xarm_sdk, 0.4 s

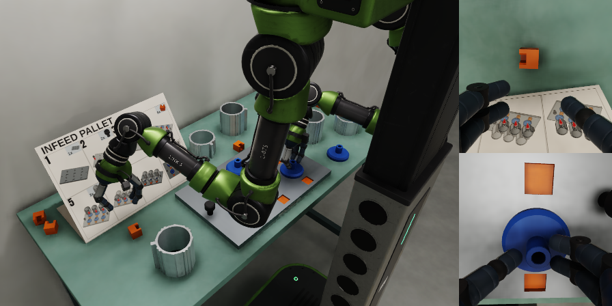R 234 -113 64, 0 -5 -100, 7 -100 5, 26, tips 0 -22 145, 12 21 146, -12 21 146. L 442 409 123, 0 1 -100, 26 96 1, 49, tips 0 33 145, 12 -33 146, -12 -33 146. Base. Camera -265 731 864, 53 -57 -62, -73 -68 0
right.set_servo_cartesian([233.9, -113.3, 64.4, 177.3, 0.3, 4.3])
right.set_gripper_position(173)
right.move_thumb(0.0, -21.5, 144.6)
right.move_index(11.5, 21.4, 146.3)
right.move_middle(-11.5, 21.1, 146.2)
left.set_servo_cartesian([442.5, 409.5, 122.6, 179.6, -0.2, 164.7])
left.set_gripper_position(329)
left.move_thumb(0.0, 33.3, 145.0)
left.move_index(11.5, -32.5, 146.1)
left.move_middle(-11.5, -32.7, 146.2)
base.move(0.0, 0.0, 0.0)

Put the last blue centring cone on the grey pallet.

right.set_servo_cartesian([302.2, -128.0, 125.2, 177.7, -0.1, -6.8])
right.set_gripper_position(321)
right.move_thumb(0.0, -32.7, 145.6)
right.move_index(11.5, 32.4, 146.2)
right.move_middle(-11.5, 32.3, 146.1)
left.set_servo_cartesian([442.1, 409.5, 122.8, 179.6, -0.2, 164.7])
left.move_thumb(0.0, 32.7, 145.3)
left.move_index(11.5, -33.1, 146.0)
left.move_middle(-11.5, -32.7, 146.1)
